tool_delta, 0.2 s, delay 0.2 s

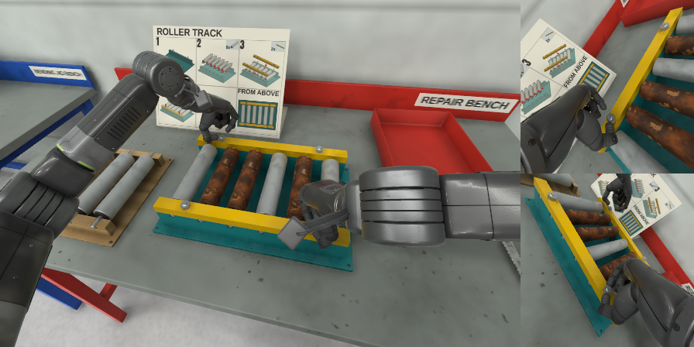R 83 388 239, 0 100 0, -29 0 96, 7, tips 17 30 106, 18 61 108, 6 43 74, -10 40 65, -21 39 59. L -112 378 513, 0 100 0, -68 0 -74, 15, tips 17 -26 107, 17 -68 107, 6 -43 74, -10 -40 66, -21 -39 59. Base. Camera 455, -2 71 70, 100 3 0

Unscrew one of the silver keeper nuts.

R500499500500500500493t501505499i501494498m500500495r500500495l500501496 L500500500500500500501t501500499i500500500m500500500r500500500l500500500 B500500500
